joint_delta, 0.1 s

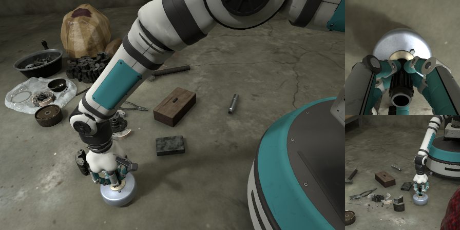R joints 16 70 67 0 43 -16, 681 -182 96, 0 0 -100, 100 -1 0, 17, tips 0 -18 146, 16 -5 146, 10 13 146, -9 13 146, -17 -5 147. Torso joints 70. Camera 513 219 686, -4 -74 -67, -99 10 -5

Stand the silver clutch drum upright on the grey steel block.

R503471524500505499498t500527482i465510472m479472472r520470471l535511471
